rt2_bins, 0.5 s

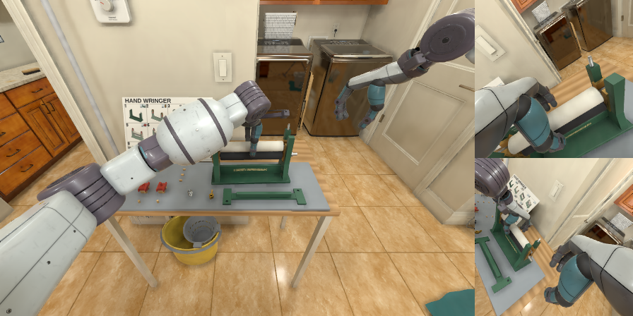R 724 -396 327, 0 -1 -100, 92 39 0, 48, tips 21 24 153, 34 93 155, 10 92 155. L 831 -109 171, 1 0 -100, -100 5 -1, 67, tips 22 -14 153, 33 -101 155, 9 -101 154. Base. Head -4 38. Camera 220 -7 590, 79 -6 -62, -8 -100 0

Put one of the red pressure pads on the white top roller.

0 128 128 128 128 128 128 152 128 128 128 128 128 128 128 128 128 127 128 137 128 128 128 93 128 128 128 128 127 128 128 127 128 128 128 128 128 128
